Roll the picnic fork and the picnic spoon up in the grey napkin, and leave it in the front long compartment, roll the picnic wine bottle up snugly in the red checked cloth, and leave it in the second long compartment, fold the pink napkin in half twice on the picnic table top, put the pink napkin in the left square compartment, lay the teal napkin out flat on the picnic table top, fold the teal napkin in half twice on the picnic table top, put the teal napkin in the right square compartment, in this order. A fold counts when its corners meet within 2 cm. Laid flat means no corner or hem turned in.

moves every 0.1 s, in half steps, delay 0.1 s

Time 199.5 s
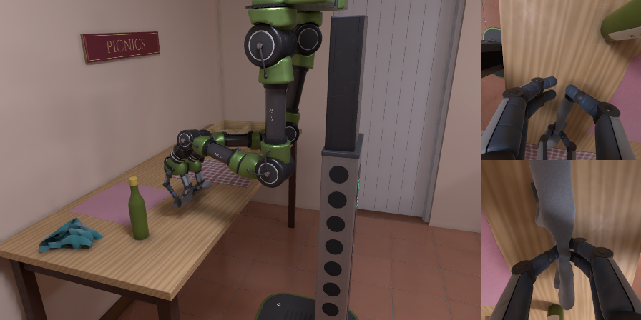C520 R446658613500600501590500457000t500497644i512509646m488510647e546599623 L437644570500600500403500524013t500516645i512485646m488486646e527601521

hold
hold
hold
hold
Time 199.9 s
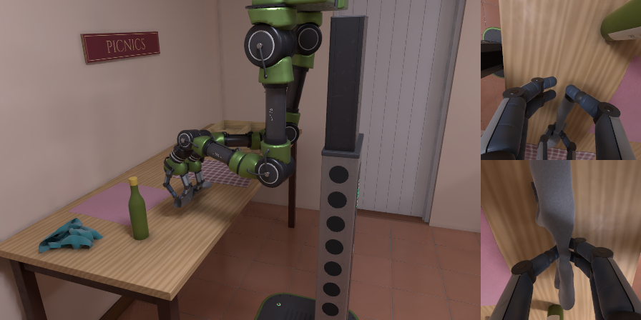C520 R446658613500600501590500457000t500497644i512509646m488510647e546599623 L437644570500600500403500524013t500516645i512485646m488486646e527601521

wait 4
R508492498 L502494500
R514484496 L502488498500498500500
R524474492 L504478498
R530466488 L504470498500496500500
R534460488 L506466498500496502500
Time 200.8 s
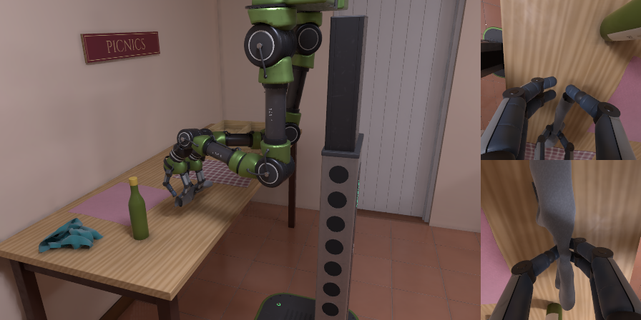C520 R448655612500600501590500457000t500497644i512509646m488510647e549600623 L437642570500600500403500523013t500516645i512485646m488486646e527601521

R536460488 L504464496500496502500
R536460490498500500500 L506466494500496500500
R536462488 L504466494500496500500
R536462488 L504466496500494500500
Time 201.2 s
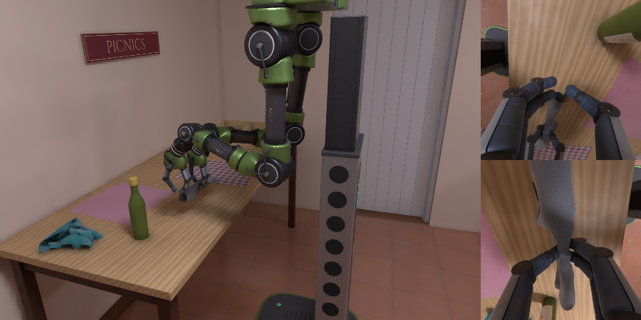C520 R453649610500600500590500457000t500497644i512509646m488510647e554600624 L438636570500600501402500521013t500516645i512485646m488486646e527601522

R536460486 L504466498
R538460486 L506466498500496500500
R538458486 L506464496500496500500
R536458486 L504464496500496500500
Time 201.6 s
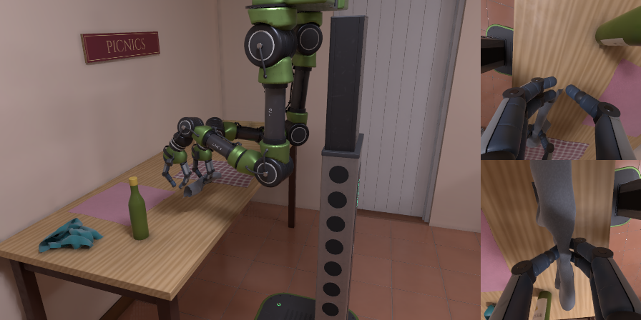C520 R459642608500600500590500457000t500497644i512509646m488510647e558601624 L438631569500600501402500518013t500516645i512485646m488486646e526601522

R536460486 L504466496500496500500
R530466488 L504470496500496500500
R524474492 L506476498
R514484494 L504484498
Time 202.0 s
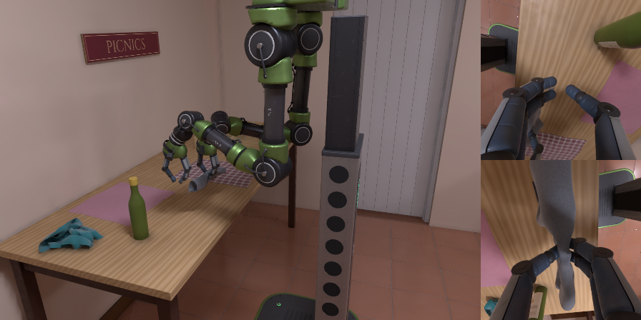C520 R464636605500600500590500457000t500497644i512509646m488510647e560601625 L439625568500600501401499516013t500516645i512485646m488486646e525601523

R508492498
R504496500
hold
hold
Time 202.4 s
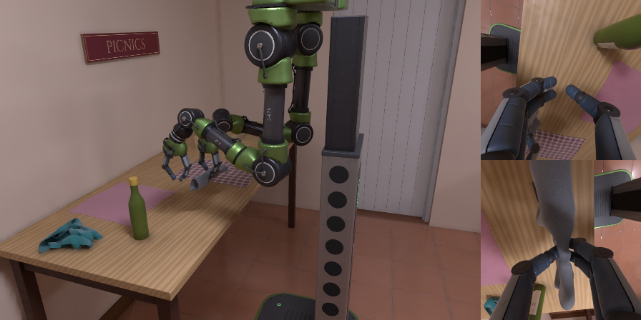C520 R466635605500600500590500457000t500497644i512509646m488510647e561601625 L439624568500600501401500515013t500516645i512485646m488486646e524601523

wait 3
B500498500
B500496500
B500495500
B500494500
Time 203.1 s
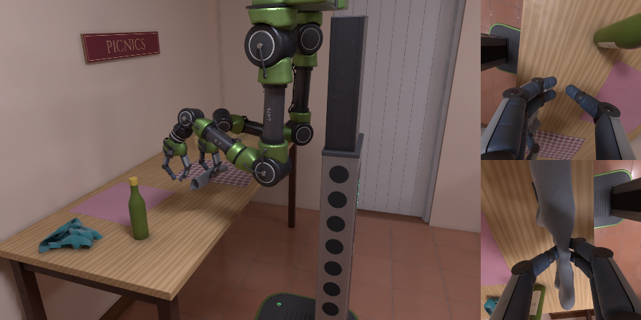C520 R466635606500600500590500457000t500497644i512509646m488510647e561601626 L439624569500600501401500515013t500516645i512485646m488486646e525601524

B500492500
B500491500
B500491500
B500491500
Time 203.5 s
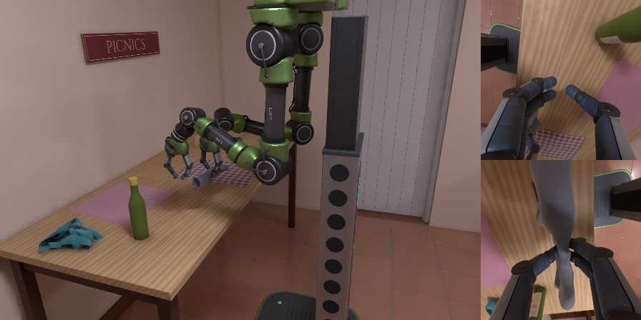C520 R467635609500600500590500457000t500497644i512509646m488510647e562601630 L440624572500600501401500515013t500516645i512485646m488486646e526601528

B500490500
B500490500
B500490500
B500490500
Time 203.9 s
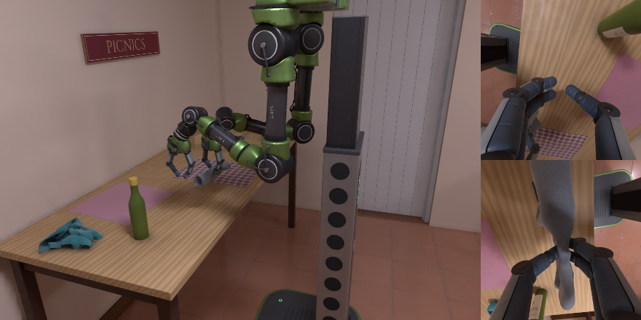C520 R469635613500600500590500457000t500497644i512509646m488510647e564601634 L442624576500600501401500515013t500516645i512485646m488486646e528601532

B500490500
B500491500
B500492500
B500493501
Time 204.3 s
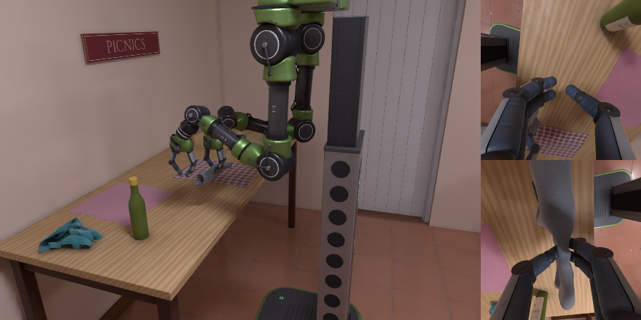C520 R470635617500600500590500457000t500497644i512509646m488510647e565601638 L443624580500600501401500515013t500516645i512485646m488486646e529601535

B500494501
B500495500
B500496499
hold
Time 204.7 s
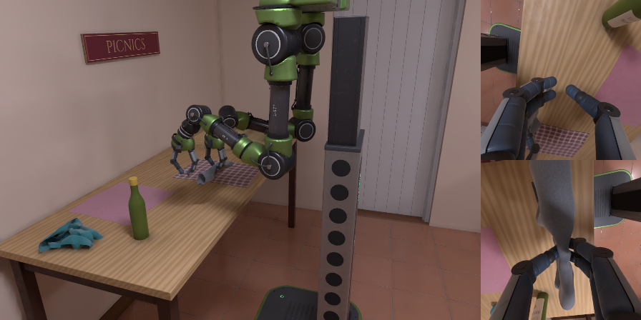C520 R471635619500600500590500457000t500497644i512509646m488510647e566601640 L444624583500600501401500515013t500516645i512485646m488486646e530601538

hold
B500499500
B500497501
B500496501
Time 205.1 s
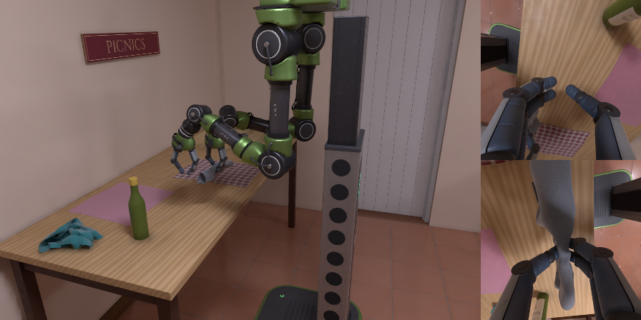C520 R471635620500600500590500457000t500497644i512509646m488510647e566601640 L444624583500600501401500515013t500516645i512485646m488486646e530601538

B500495500
B500494499
B500492500
B500491500
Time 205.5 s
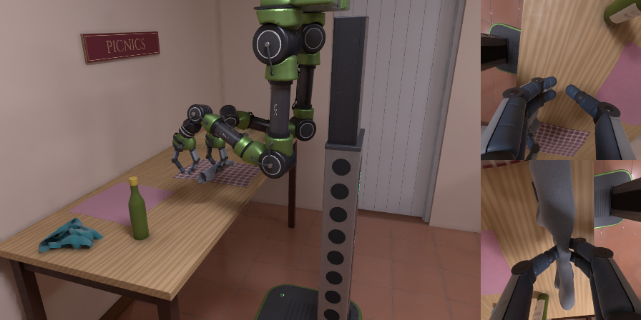C520 R472635622500600500590500457000t500497644i512509646m488510647e567601643 L445624585500600501401500515013t500516645i512485646m488486646e531601541

B500491500
B500490500
B500490500
B500490500
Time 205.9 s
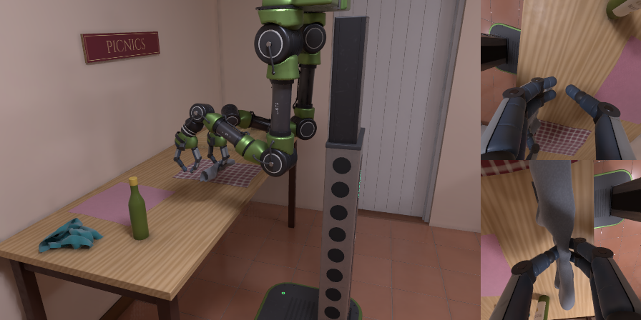C520 R474635626500600500590500457000t500497644i512509646m488510647e569601647 L447624589500600501401500515013t500516645i512485646m488486646e533601545

B500490500
B500490501
B500491500
B500491500
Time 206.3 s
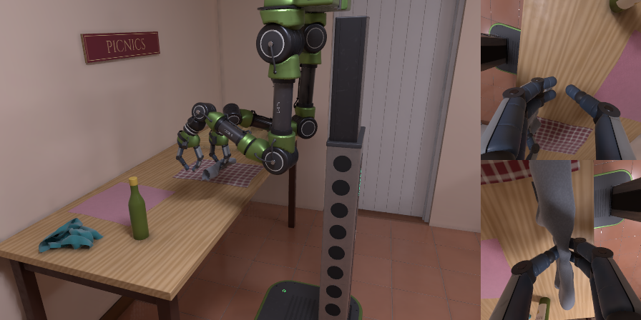C520 R475635630500600500590500457000t500497644i512509646m488510647e570601651 L448624593500600501401500515013t500516645i512485646m488486646e534601549

B500492500
B500493500
B500495500
B500496500
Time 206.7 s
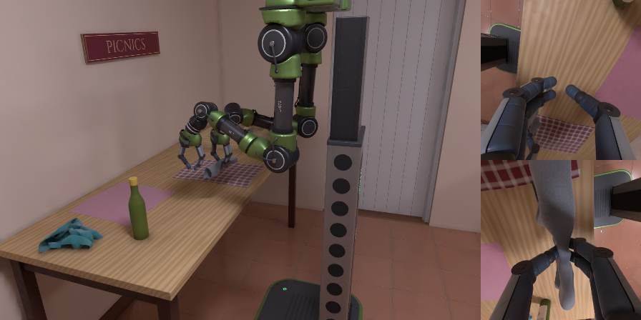C520 R476635633500600500590500457000t500497644i512509646m488510647e571601654 L450624597500600501401500515013t500516645i512485646m488486646e535601552

hold
hold
B500499500
B500498500
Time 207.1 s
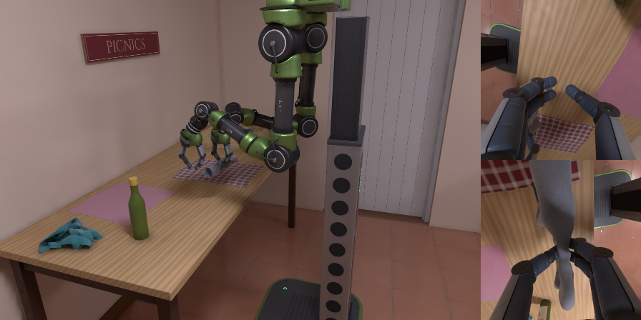C520 R477635634500600500590500457000t500497644i512509646m488510647e572601654 L450624597500600501401500515013t500516645i512485646m488486646e536601552

B500497500
B500495500
B500493500
B500493500
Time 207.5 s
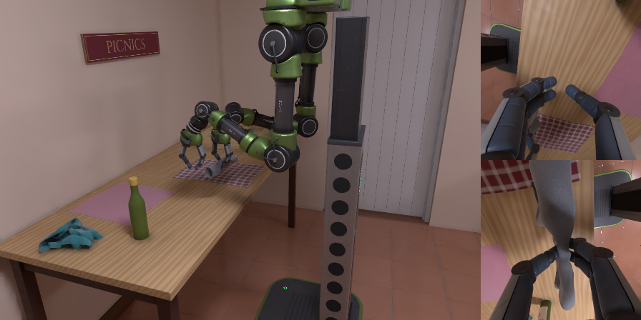C520 R477635635500600500590500457000t500497644i512509646m488510647e572601656 L450624598500600501401500515013t500516645i512485646m488486646e536601554

B500492500
B500491500
B500490501
B500490500
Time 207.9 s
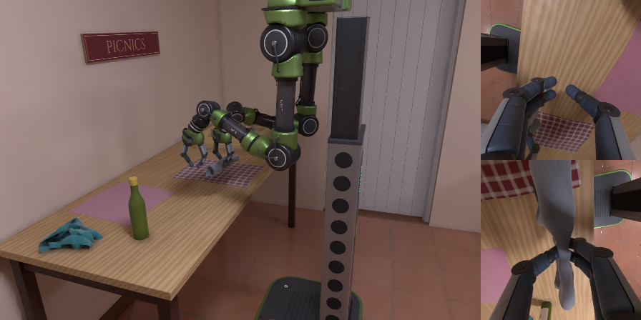C520 R478635639500600500590500457000t500497644i512509646m488510647e574601660 L452624602500600501401500515013t500516645i512485646m488486646e538601558

B500490500
B500490500
B500490500
B500490500
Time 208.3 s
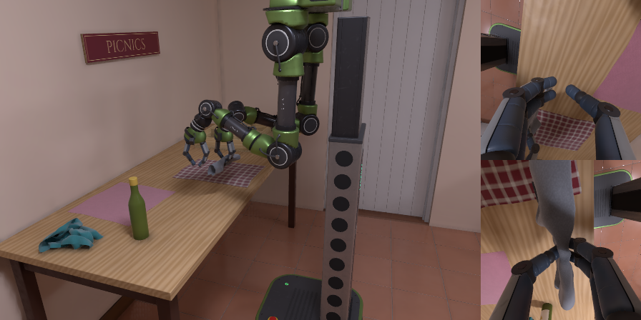C520 R480635643500600500590500457000t500497644i512509646m488510647e575601664 L453624606500600501401500515013t500516645i512485646m488486646e539601562

B500491500
B500492500
B500493500
B500494500
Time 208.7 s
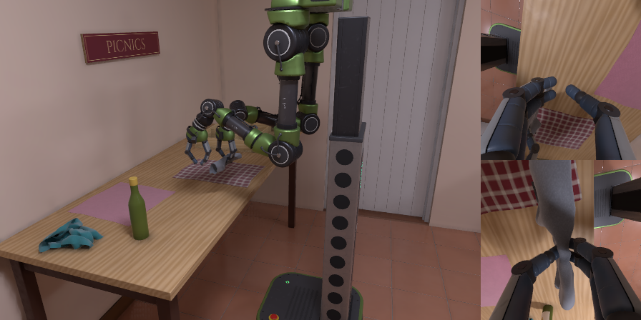C520 R481635647500600500590500457000t500497644i512509646m488510647e576601667 L455624610500600501401500515013t500516645i512485646m488486646e541601565

B500495500
B500496500
hold
B500499500
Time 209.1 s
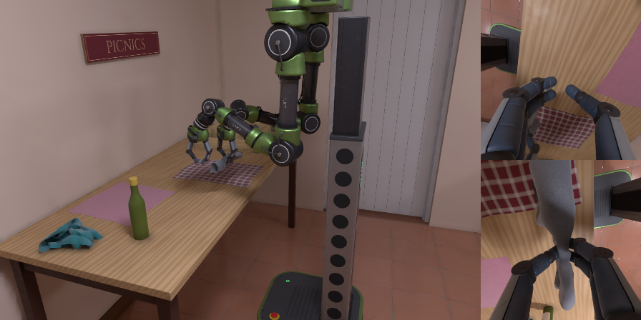C520 R482635649500600500590500457000t500497644i512509646m488510647e577601669 L455624612500600501401500515013t500516645i512485646m488486646e541601567

B500499500
B500498500
B500496500
B501495500
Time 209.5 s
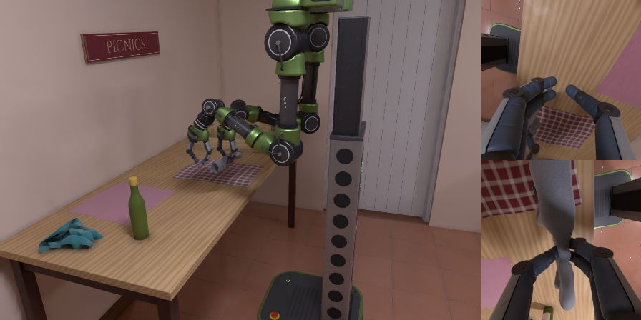C520 R482635649500600500590500457000t500497644i512509646m488510647e577601670 L456624612500600501401500515013t500516645i512485646m488486646e541601568

B501494500
B500493500
B499491501
B500491501
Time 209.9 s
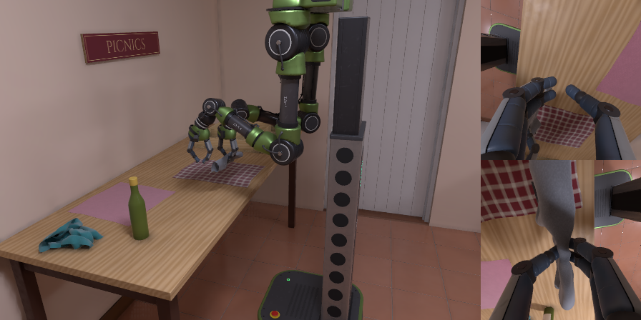C520 R483635652500600500590500457000t500497644i512509646m488510647e578601673 L456624615500600501401500515013t500516645i512485646m488486646e542601571

B500490500
B500490500
B500490500
B500490500
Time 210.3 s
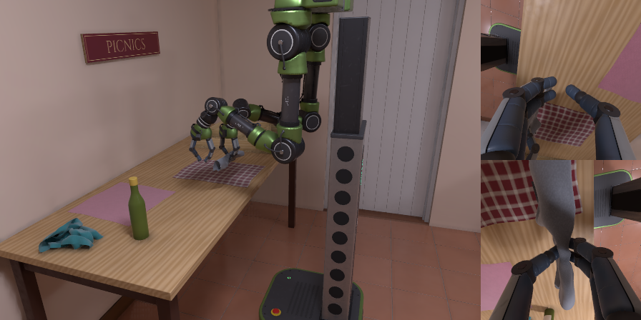C520 R485635656500600500590500457000t500497644i512509646m488510647e580601677 L458624619500600501401500515013t500516645i512485646m488486646e544601575

B500490500
B500490500
B500491500
B500492500
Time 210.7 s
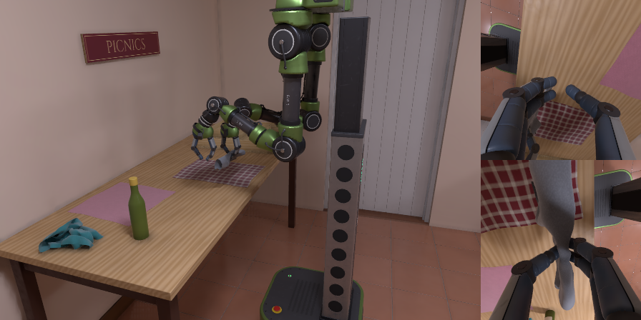C520 R486635660500600500590500457000t500497644i512509646m488510647e581601681 L460624623500600501401500515013t500516645i512485646m488486646e546601579

B500493500
B500494500
B500495500
B500496500
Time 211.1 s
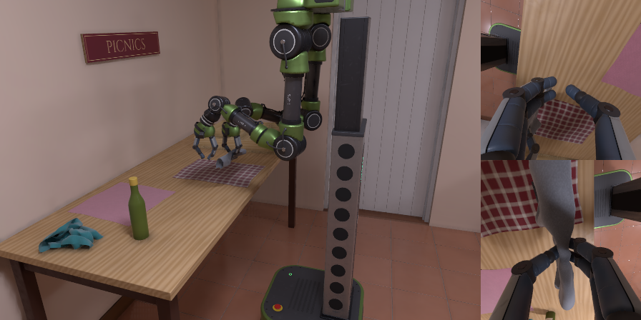C520 R487635663500600500590500457000t500497644i512509646m488510647e582601683 L461624626500600501401500515013t500516645i512485646m488486646e546601581

hold
hold
B500499500
B500498500
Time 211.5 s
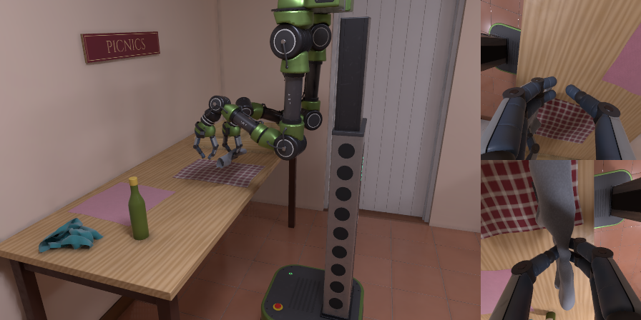C520 R488635664500600500590500457000t500497644i512509646m488510647e582601684 L461624627500600501401500515013t500516645i512485646m488486646e547601582

B500496500
B500495500
B500493500
B500492500
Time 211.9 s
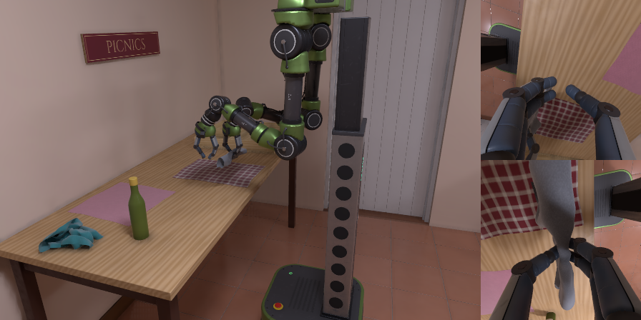C520 R488635665500600500590500457000t500497644i512509646m488510647e583601686 L462624628500600501401500515013t500516645i512485646m488486646e547601584

B500492500
B500491500
B500490500
B500490500
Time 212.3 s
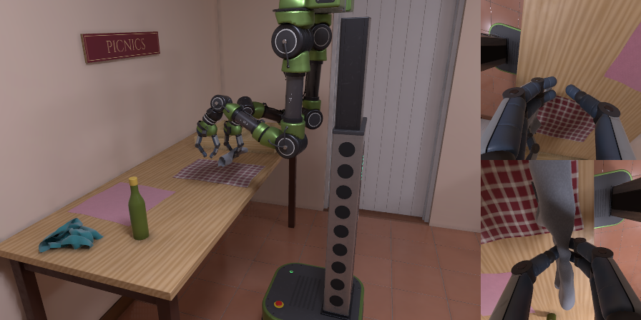C520 R490635669500600500590500457000t500497644i512509646m488510647e585601690 L463624632500600501401500515013t500516645i512485646m488486646e549601588

B500490500
B500490500
B500490500
B500490500
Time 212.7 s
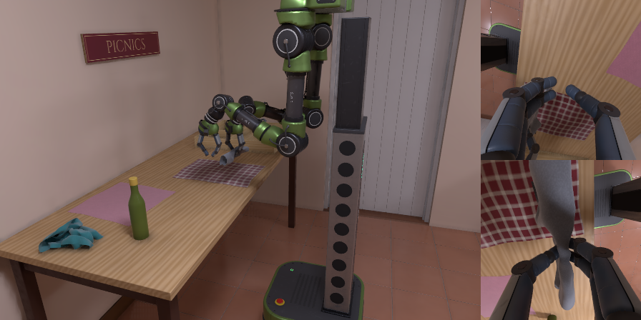C520 R491635673500600500590500457000t500497644i512509646m488510647e586601694 L465624636500600501401500515013t500516645i512485646m488486646e550601592

B500491501
B500492500
B500493500
B500494500
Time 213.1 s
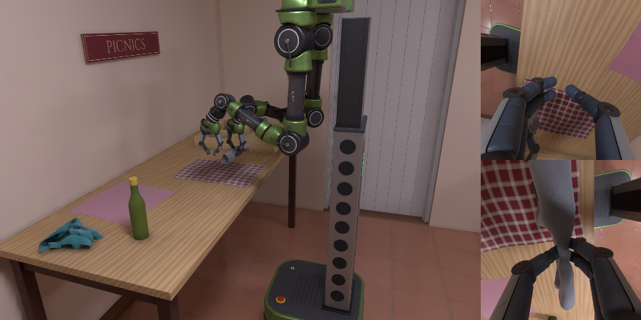C520 R493635677500600500590500457000t500497644i512509646m488510647e587601697 L466624640500600501401500515013t500516645i512485646m488486646e552601595

B500496500
B500497500
hold
hold
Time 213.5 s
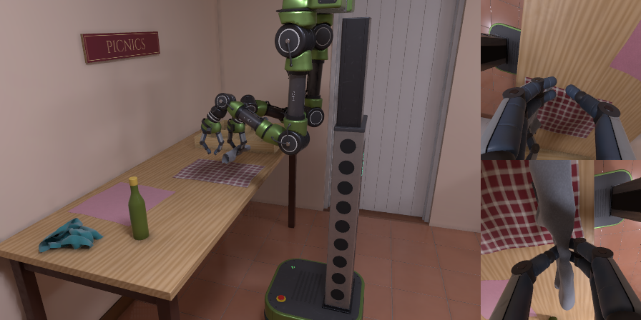C520 R493635678500600500590500457000t500497644i512509646m488510647e588601699 L467624641500600501401500515013t500516645i512485646m488486646e552601596

B500499500
B500497500
B500496500
B500495500
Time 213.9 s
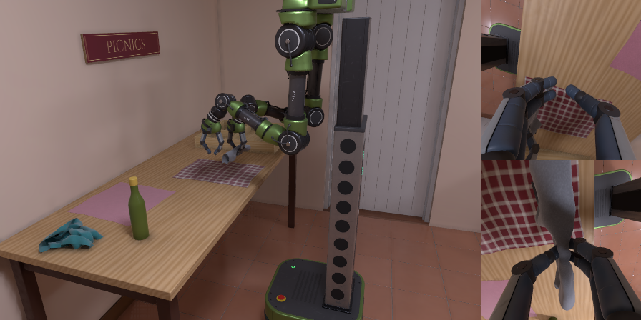C520 R493635679500600500590500457000t500497644i512509646m488510647e588601700 L467624642500600501401500515013t500516645i512485646m488486646e553601597

B500493500
B500492500
B500491500
B500491500
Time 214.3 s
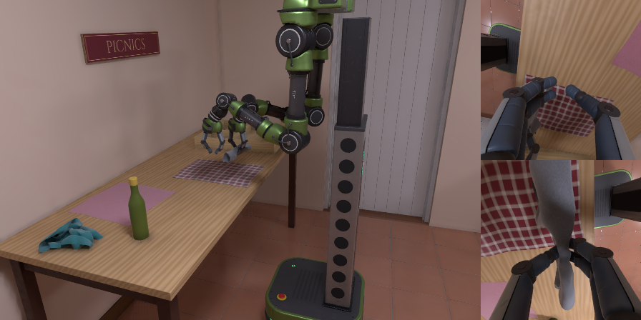C520 R494635682500600500590500457000t500497644i512509646m488510647e589601703 L468624645500600501401500515013t500516645i512485646m488486646e554601600

B501490500
B501490500
B500490500
B499490500
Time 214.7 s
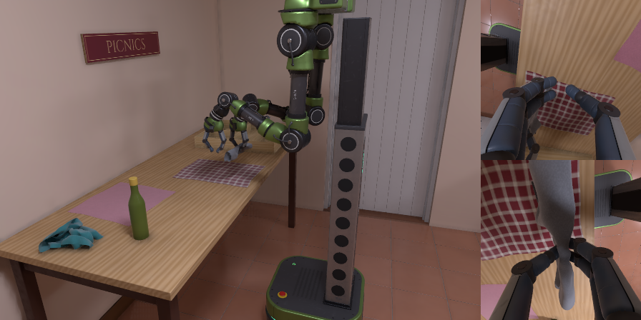C520 R496635686500600500590500457000t500497644i512509646m488510647e591601707 L469624649500600501401500515013t500516645i512485646m488486646e555601604

B500490500
L504498500 B500490500
B500491500
B500492501
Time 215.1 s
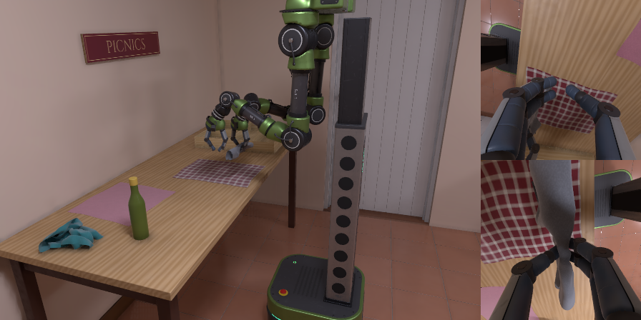C520 R497635690500600500590500457000t500497644i512509646m488510647e592601711 L471624653500600501401500515013t500516645i512485646m488486646e557601608

B500493500
B500494500
B500496500
B500497500
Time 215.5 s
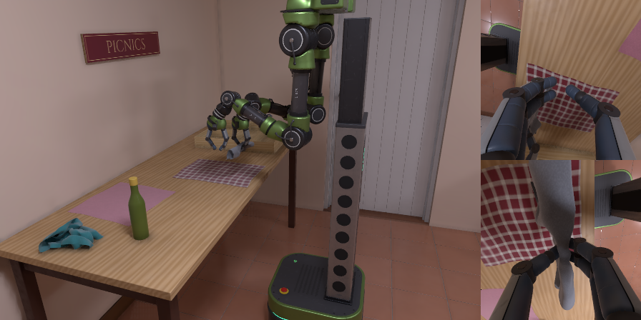C520 R498635693500600500591500458000t500497644i512509646m488510647e593601713 L472624656500600501401500515013t500516645i512485646m488486646e558601611

hold
hold
B500499500
B500497500
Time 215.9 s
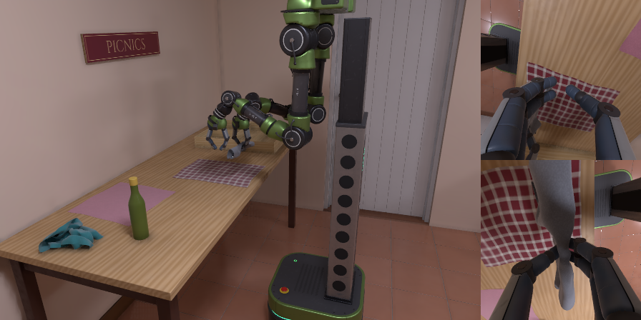C520 R499635693500600500591500457000t500497644i512509646m488510647e593601714 L472624656500600501401500515013t500516645i512485646m488486646e558601611

B500496500
B500495500
B500493500
B500492500
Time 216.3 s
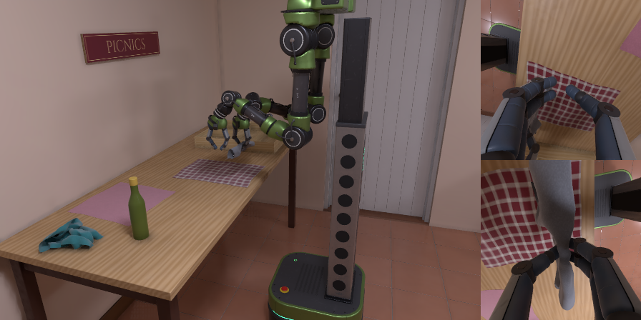C520 R499635695500600500591500457000t500497644i512509646m488510647e594601716 L473624658500600501401500515013t500516645i512485646m488486646e559601614

B500491500
B500491500
B500490501
B500490501
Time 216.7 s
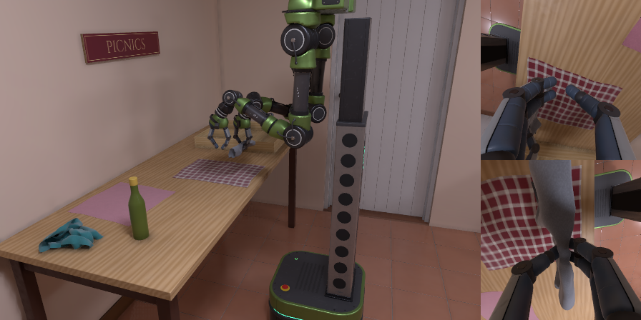C520 R501635698500600500591500457000t500497644i512509646m488510647e596601720 L474624662500600501401500515013t500516645i512485646m488486646e560601617

B500490500
B500490500
B500490500
B500490500
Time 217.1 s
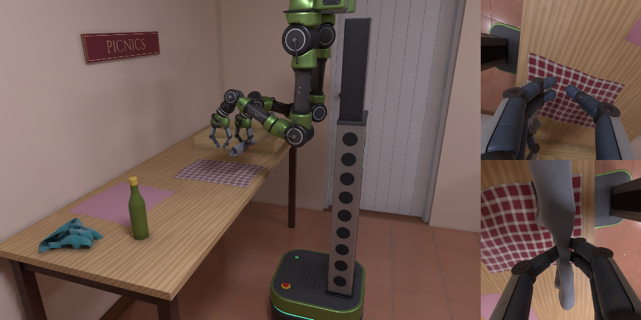C520 R502635703500600500591500458000t500497644i512509646m488510647e597601724 L476624666500600501401500515013t500516645i512485646m488486646e562601621

B500491500
B500492500
B500494500
B500495500
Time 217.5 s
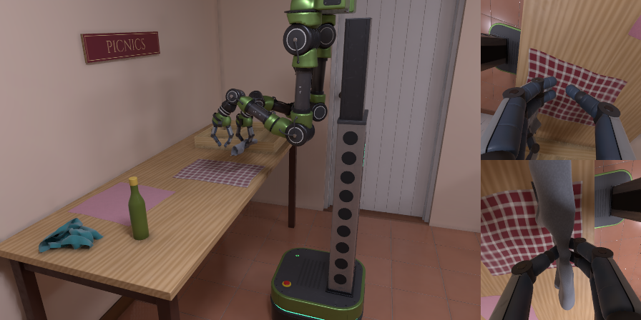C520 R503635706500600500591500458000t500497644i512509646m488510647e598601727 L477624669500600501401500515013t500516645i512485646m488486646e563601625

B500496500
B500497500
hold
hold
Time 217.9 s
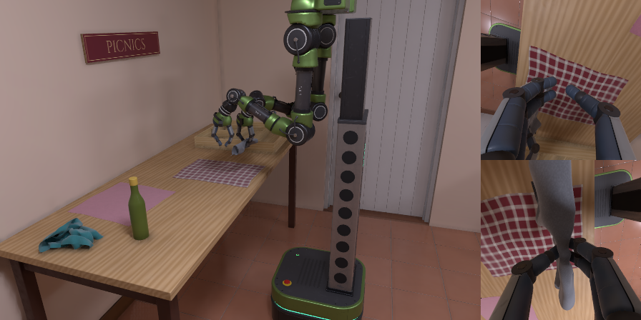C520 R504635708500600500591500458000t500497644i512509646m488510647e599601728 L478624671500600501401500515013t500516645i512485646m488486646e563601626

B500498500
B500497500
B500496500
B500494500
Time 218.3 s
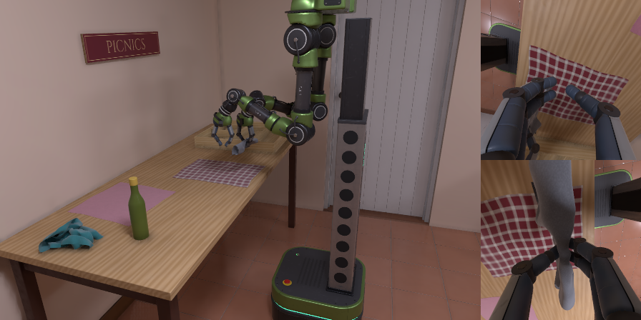C520 R504635708500600500591500458000t500497644i512509646m488510647e599601729 L478624671500600501401500515013t500516645i512485646m488486646e564601627

B500492500
B500492500
B500492500
B500491500
